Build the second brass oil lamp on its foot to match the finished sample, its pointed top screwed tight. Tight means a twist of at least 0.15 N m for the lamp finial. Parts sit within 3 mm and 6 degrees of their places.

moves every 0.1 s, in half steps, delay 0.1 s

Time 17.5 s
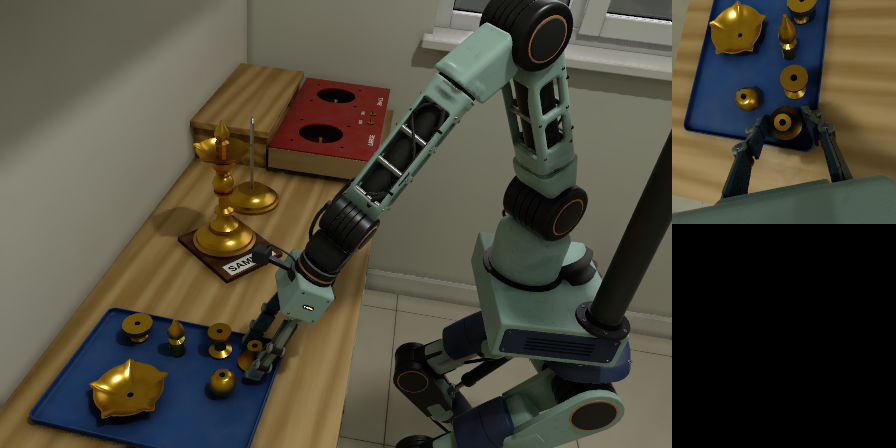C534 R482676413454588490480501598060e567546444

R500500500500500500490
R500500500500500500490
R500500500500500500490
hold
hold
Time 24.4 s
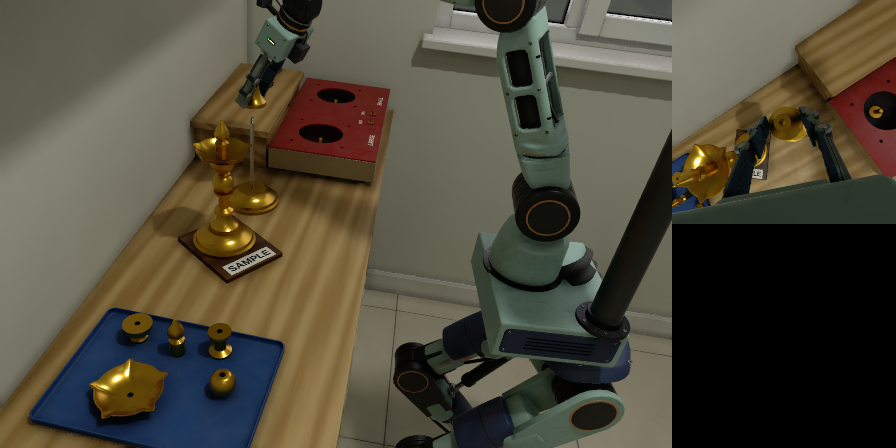C534 R466616537458588522546500589055e570543476

R500512500
R500518502
R500520500
R500518500
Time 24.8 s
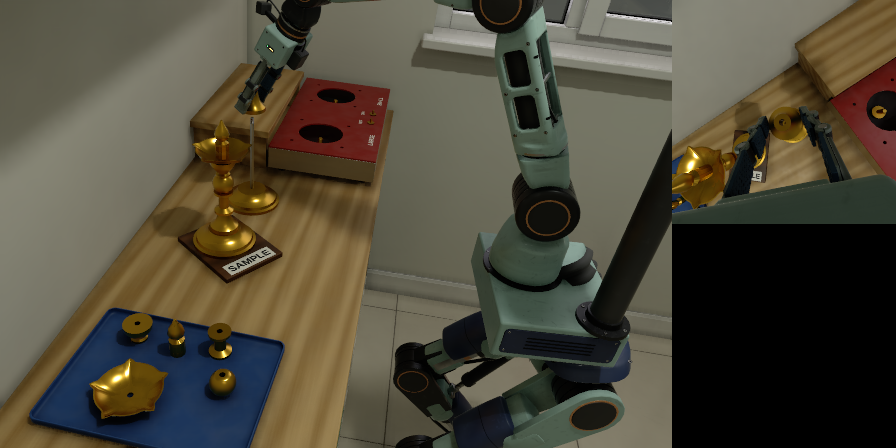C534 R466620538458588522546500589055e569543476

R500514498
R500510500
R500508500
hold
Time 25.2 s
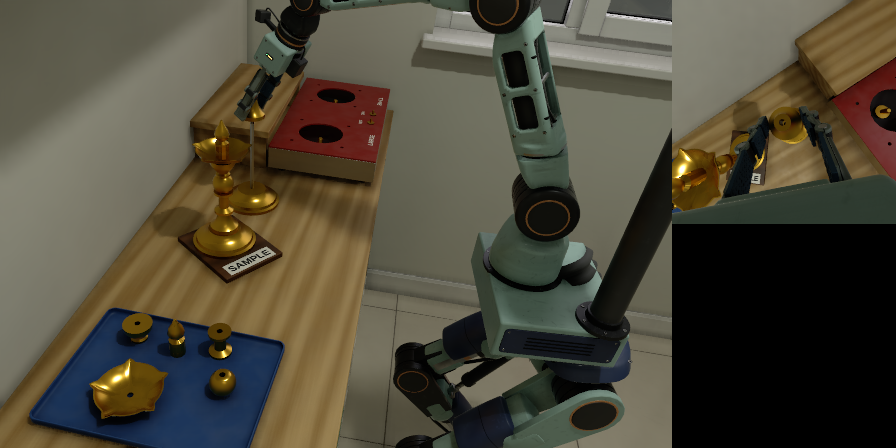C534 R465624538458588522546500589055e568543476

R502498498
hold
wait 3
R500498498
R500500498
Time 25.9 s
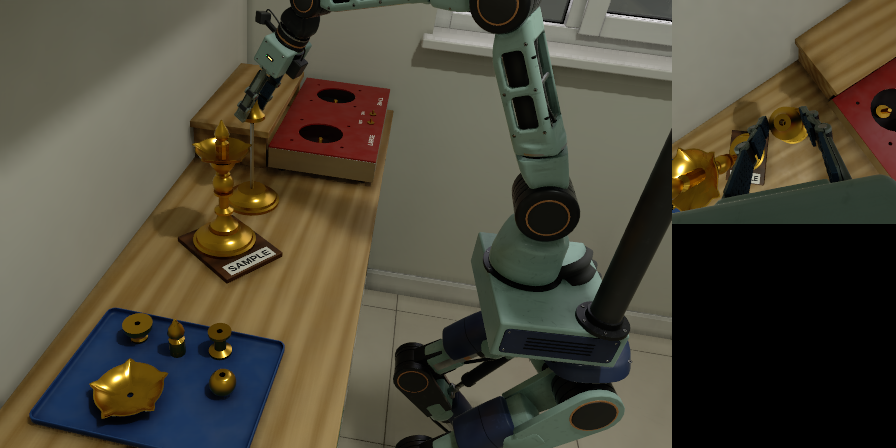C534 R465624537458588522546500589055e568543476

R502502500
R502502500
R502502500
R500502500
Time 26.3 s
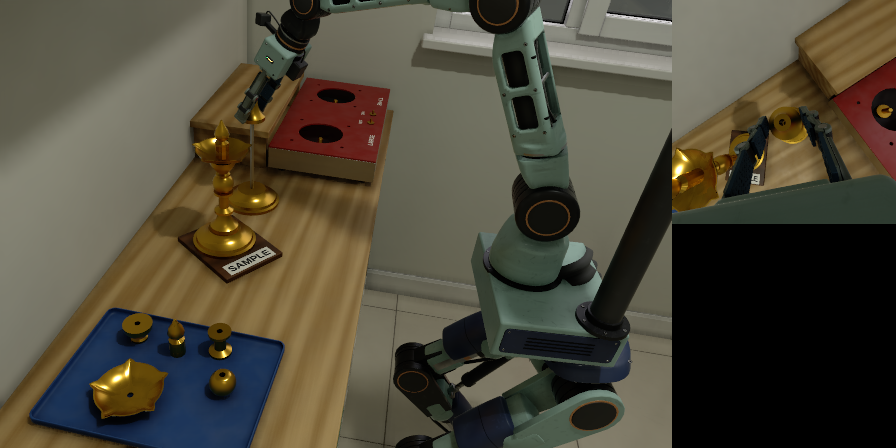C534 R465625537458588522546500589055e568543476

R500504500
R502506498
R502508498
R502508498
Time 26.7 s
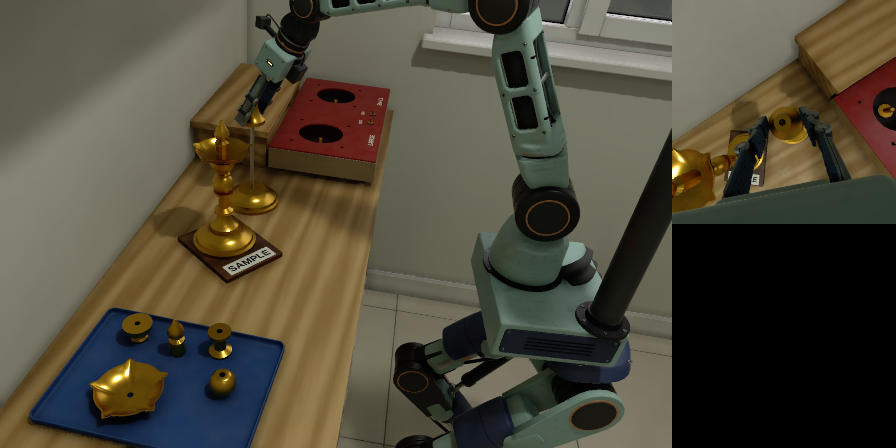C534 R465627537458588522546500589055e568543476

R502510500
R500508500
R500508500
R502508500
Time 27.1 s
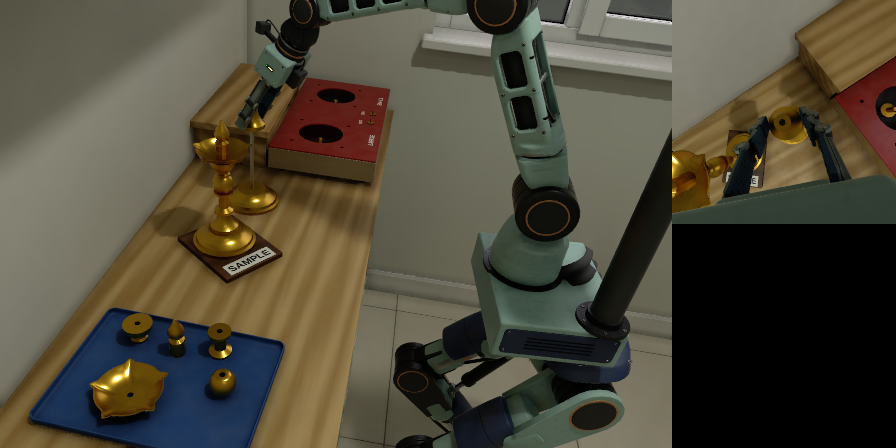C534 R466629537458588522546500589055e567544476

R502508500
R502508500
R500508500
R500508500
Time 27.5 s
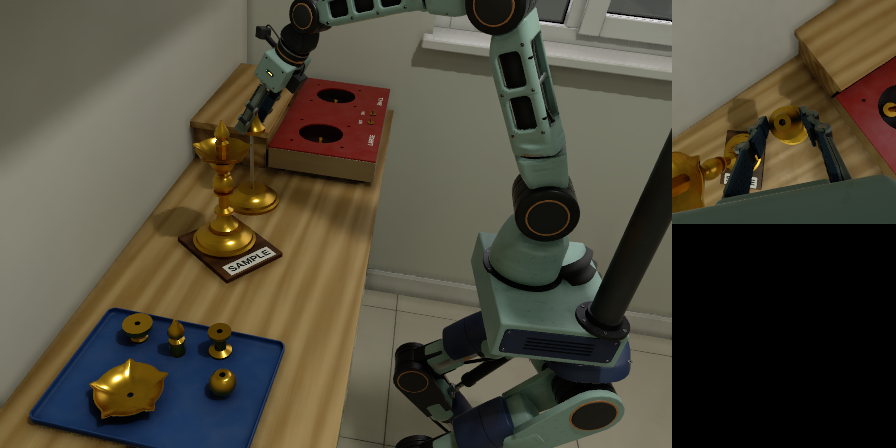C534 R466632537458588522546500589055e567544476

R500508500
R500508500
R502508500
R502506498
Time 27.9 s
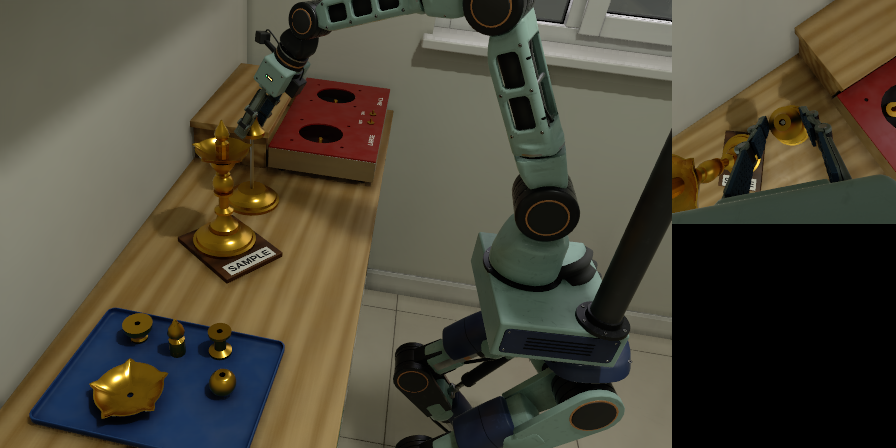C534 R465634537458588522546500589055e566544477

R502506498
hold
hold
hold
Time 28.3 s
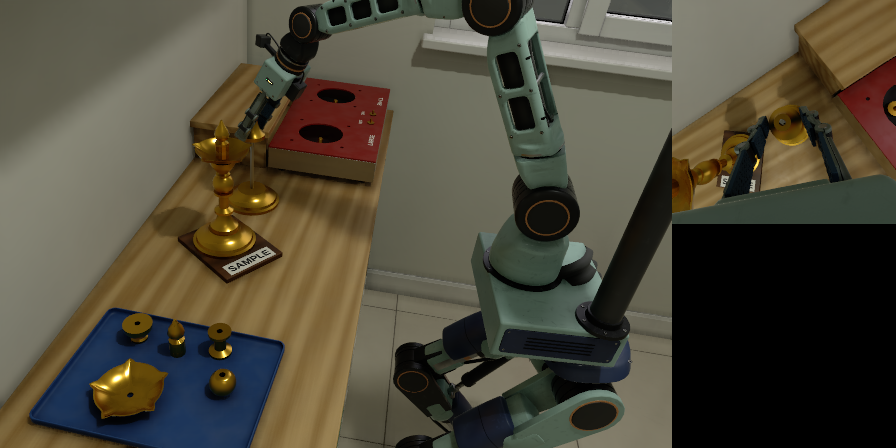C534 R466636537458588522546500589055e566545477

R500504498
R500510500
R500518500
R502522500
R502530498
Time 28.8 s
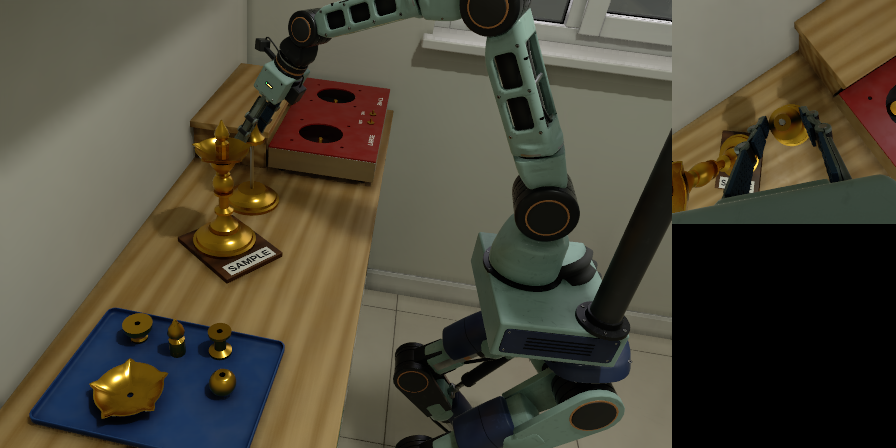C534 R465638537458588522546500589055e565545477

R502534498
R500538498
R500540500
R500540500
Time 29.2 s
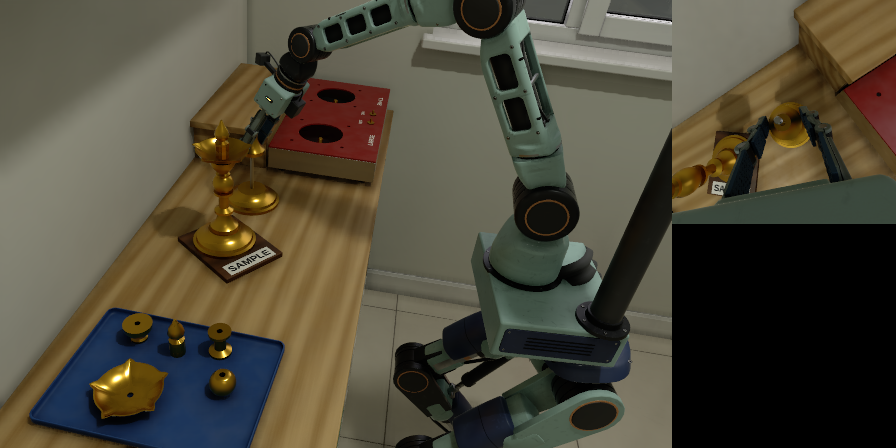C534 R465646537458588522546500589055e562546478

R500536500
R502538498
R502538498
R500538498
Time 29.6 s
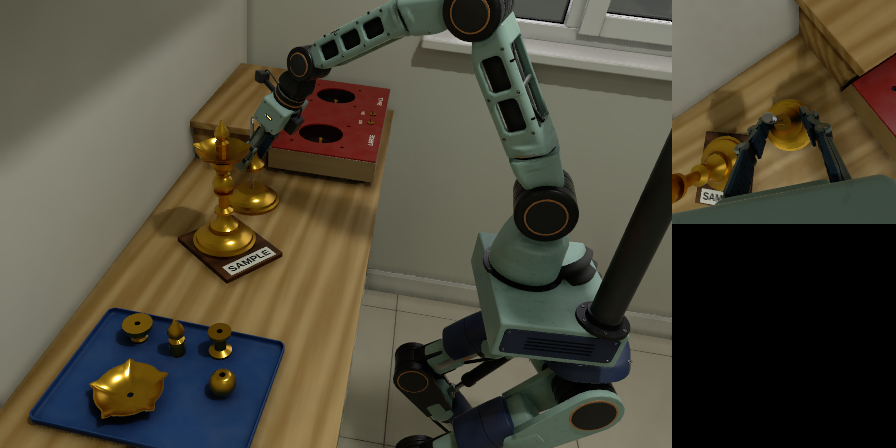C534 R465654537458588522546500589055e559548480

R500538498
R500532498
R502526498
R500518498
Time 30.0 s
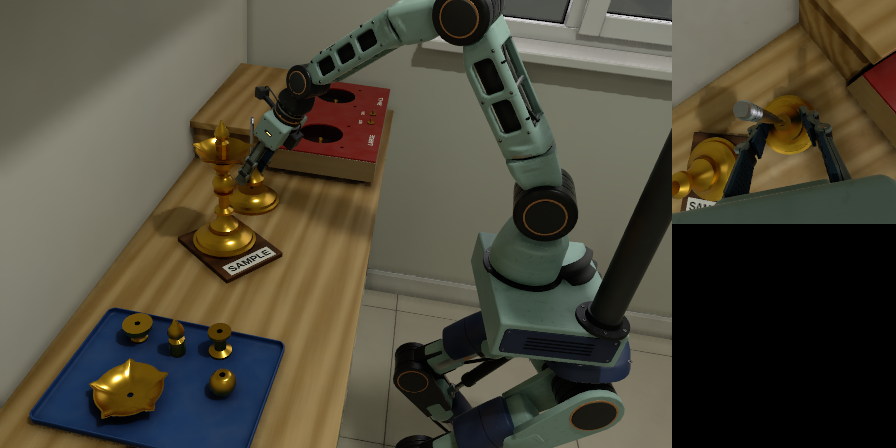C534 R465664537458588522546500589055e556551482

R500512498
hold
R500500498
hold
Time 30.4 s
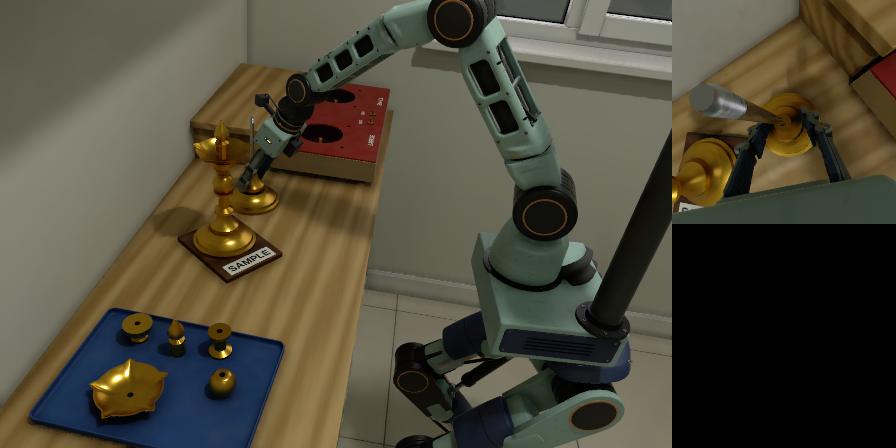C534 R465667537458588522546500589055e554552483

hold
R500498500
R500502500
R502504500
R502502500
R502500500
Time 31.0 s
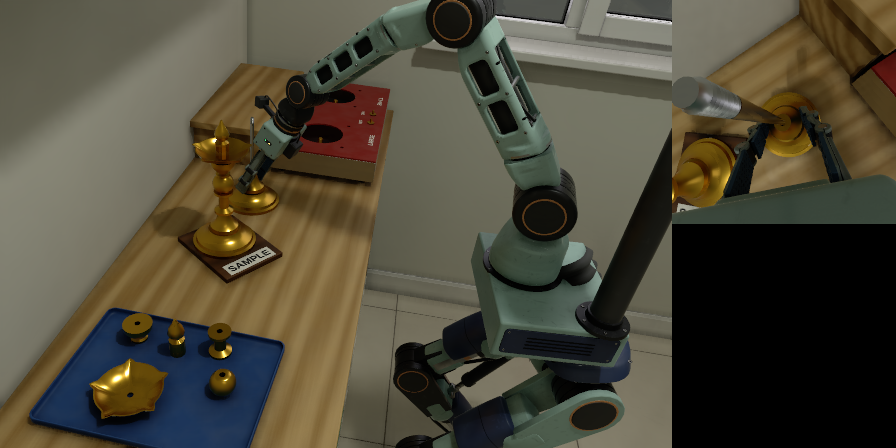C534 R465668537458588522546500589055e554552483

R502502500
R502502500
R502504500
R502506500
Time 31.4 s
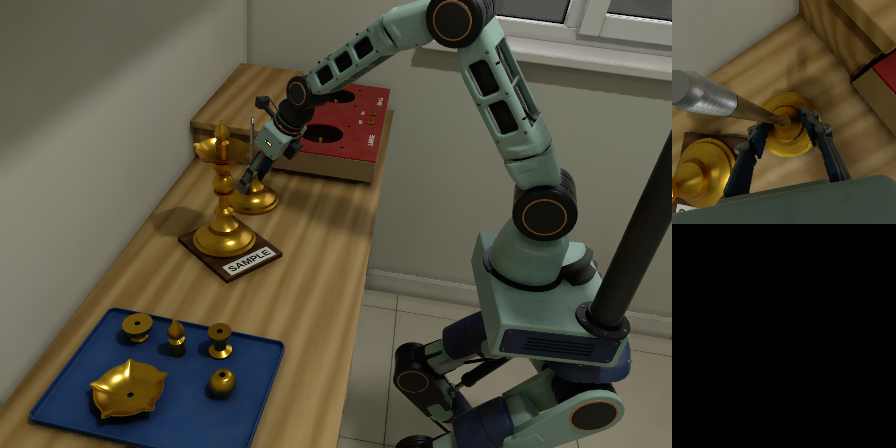C534 R465669537458588522546500589055e554552484

R500498500
hold
hold
hold
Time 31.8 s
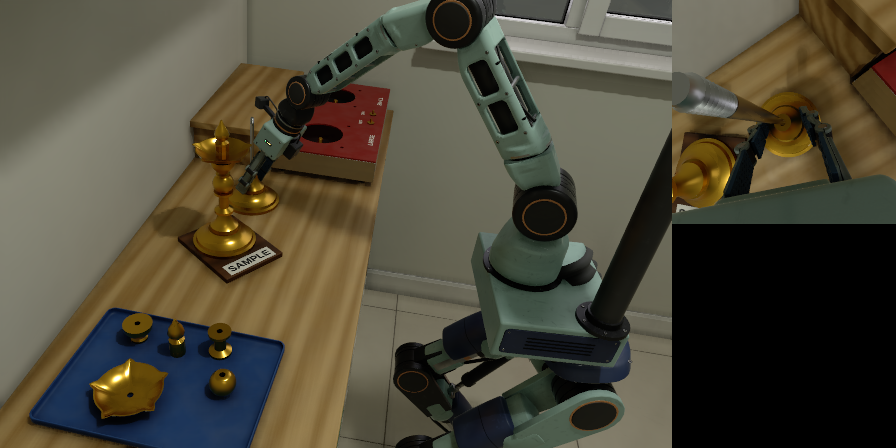C534 R465669537458588522546500589055e554552483

hold
hold
R500500500500500500515
hold
R502500500
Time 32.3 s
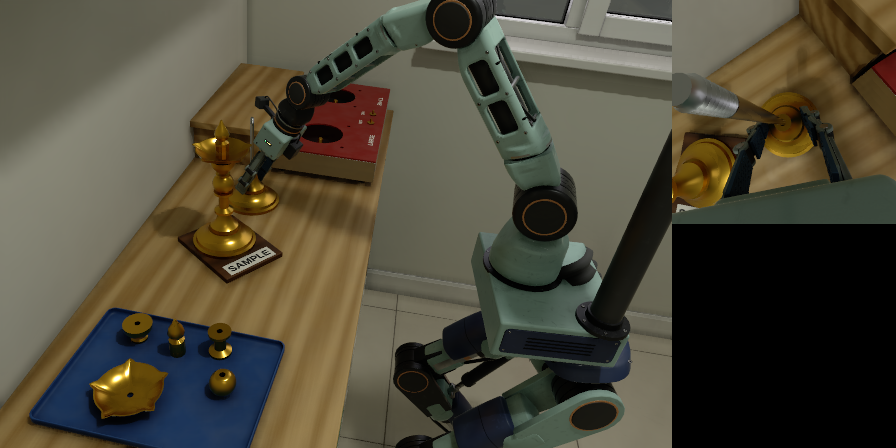C534 R465669537458588522546500589062e554552483

hold
hold
R504492498
R508484497
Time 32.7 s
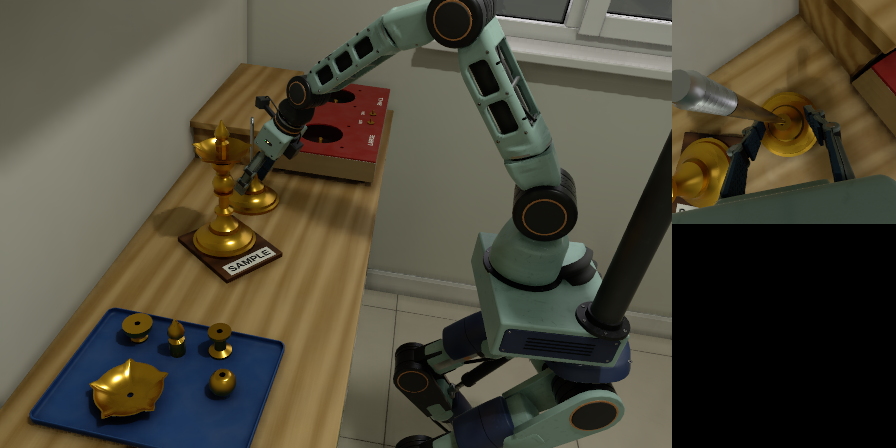C534 R466669537458588522546500589070e554552483

R512476495
R513472493
R517462489
R519456486
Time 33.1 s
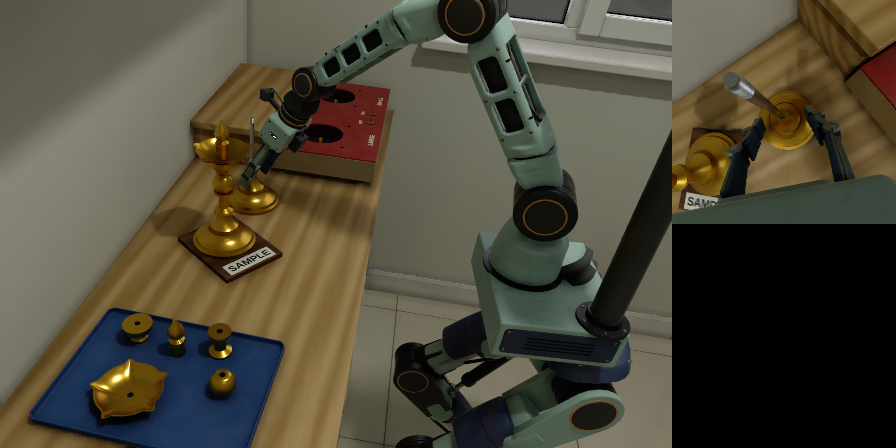C534 R468663536458588522546500589070e558549482

R521454490
R521454490
R519460492
R515468493
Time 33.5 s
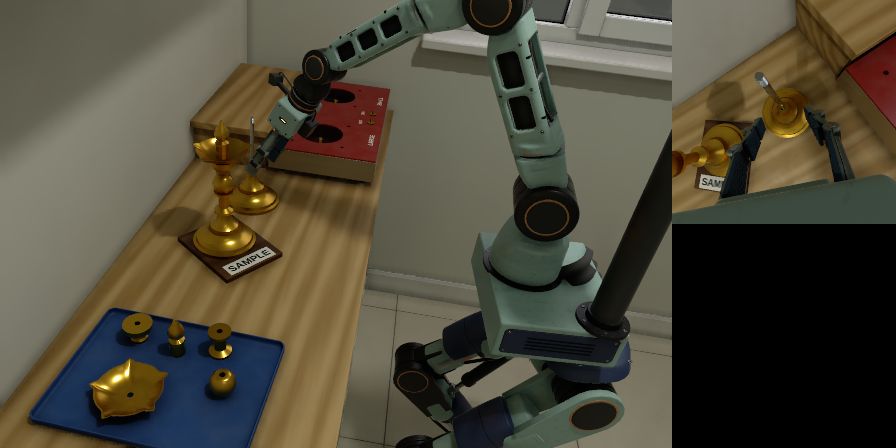C534 R473654534458588522546500589070e566545478

R511476493
R508484495
hold
R500498500
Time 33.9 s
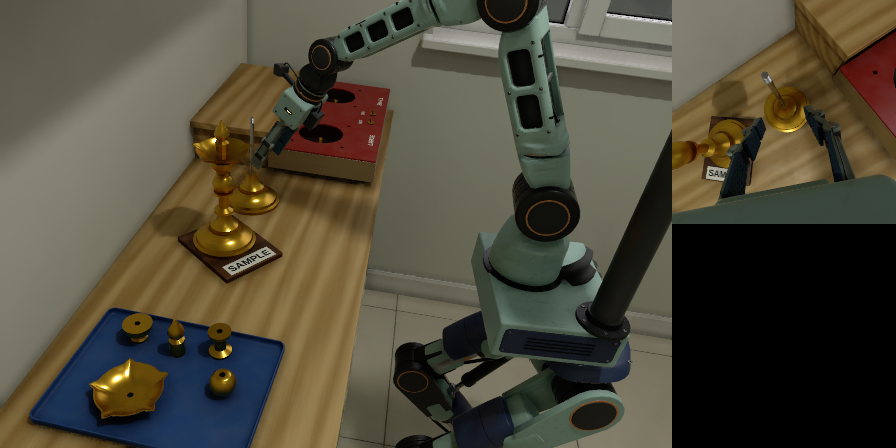C534 R475648532458588522546500589070e570542476

hold
hold
R508498495
R517496489500500500503
R527492482
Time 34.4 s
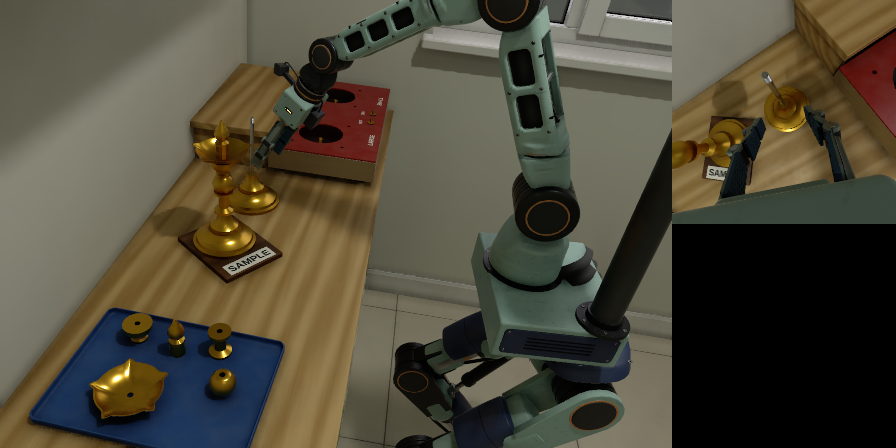C534 R476648532458588522546500589070e571542475

R532490477
R542488469498500498495
R549486458498498498494
R554486443500492498500
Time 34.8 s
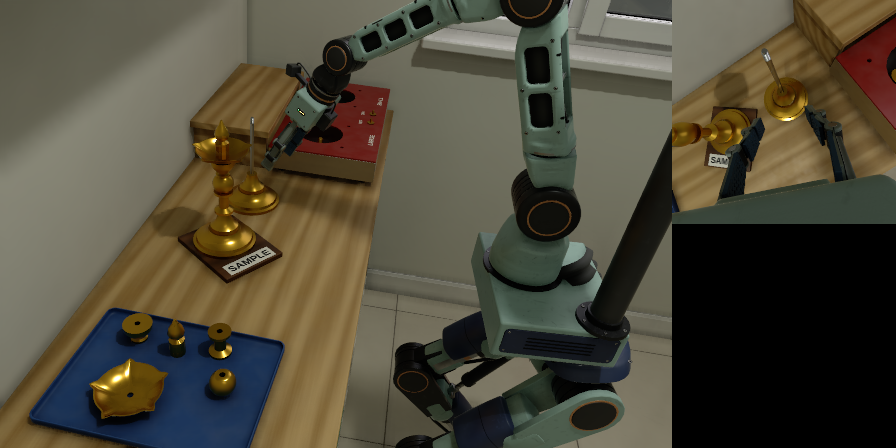C534 R483645527458588521546500589072e579539473

R551486432500486496500
R548486424500482496500
R540488423500482496500
R532488419500482494500
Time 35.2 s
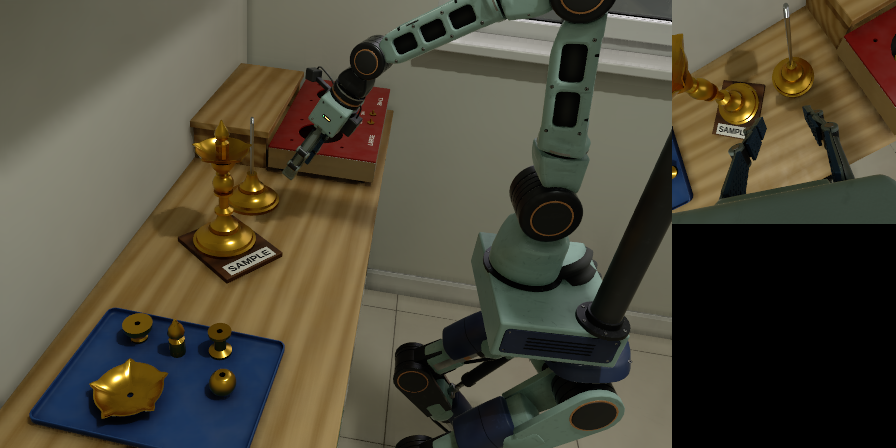C534 R494642512457589518537500593067e595536470

R523488414498482494497
R515492413498482496507
R509498411500482496500
R501500410500482496500
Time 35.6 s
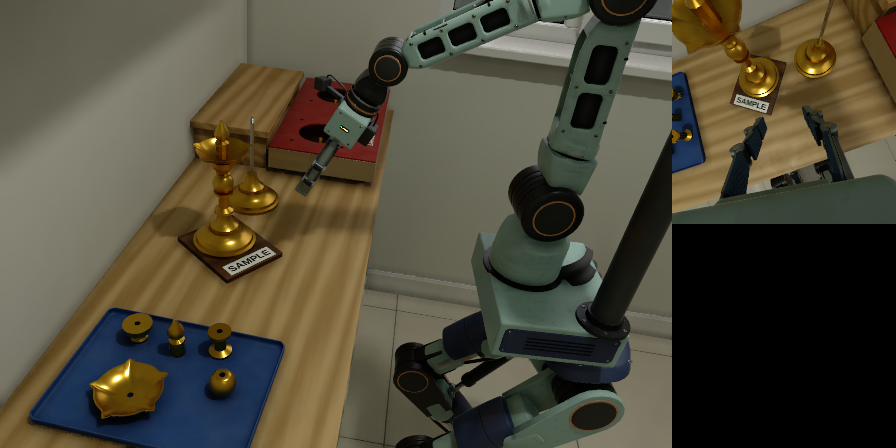C534 R500640496458590512526499596065e606535468

R495500410498482496500
R489500411498482496500
R487502409498482496500
R485502409498482496503
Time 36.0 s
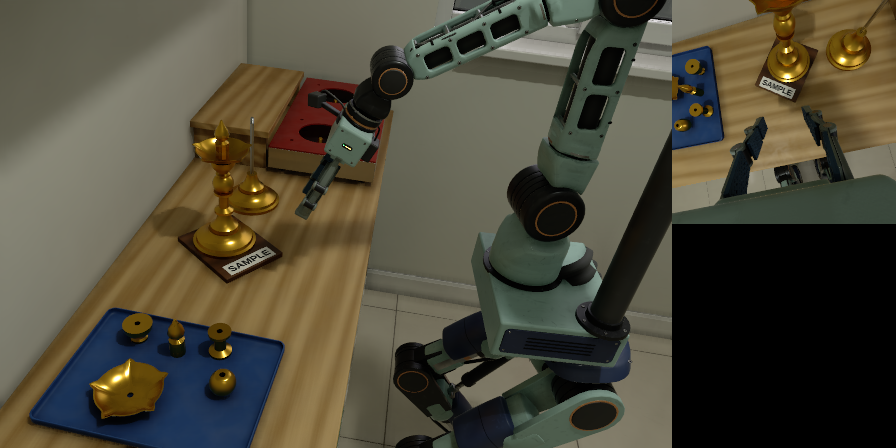C534 R499640474459591506511498599064e606535468

R483504411498482496497
R479506409498482496500
R479506409500482496493
R477506412500482498500
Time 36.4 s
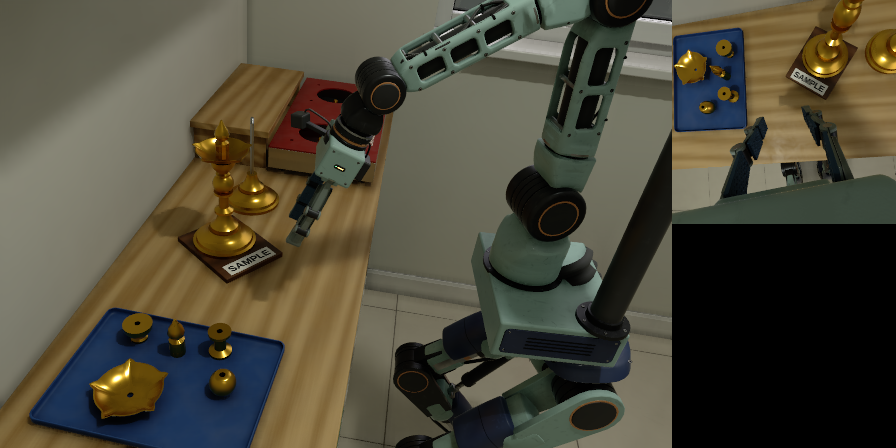C534 R495641453462592500498499600061e600535466

R475508412498482498500
R469514416498482496500
R463520421498482496500
R454532431498482498500
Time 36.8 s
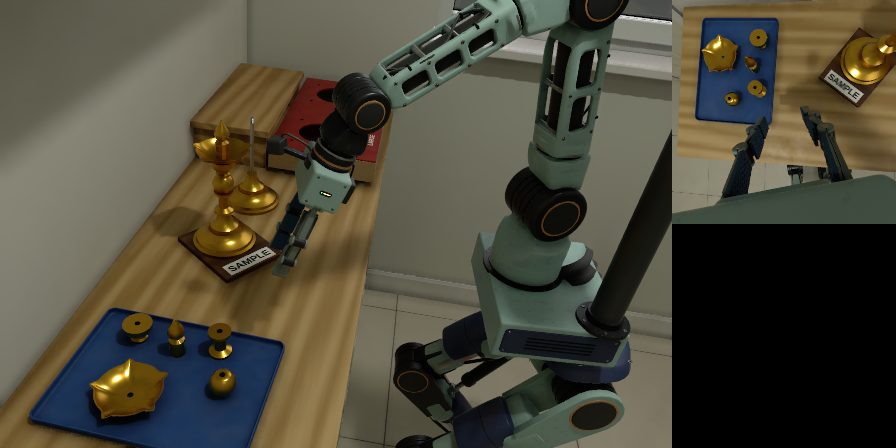C534 R489643434464593495484499599060e589537462

R448540448498482498503
R441550463498488498503
R440558473498494500503
R452560480500496502496
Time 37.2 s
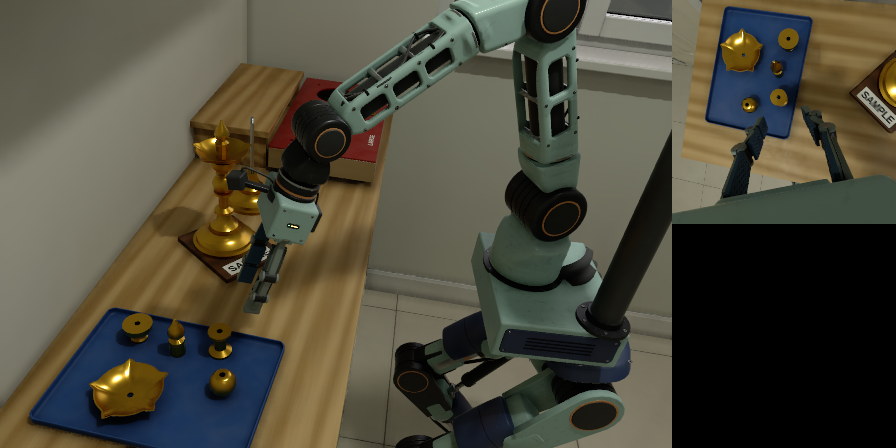C534 R479650423468594491473500596062e572542457

R465558487
R475550492
R484542495
R490532497
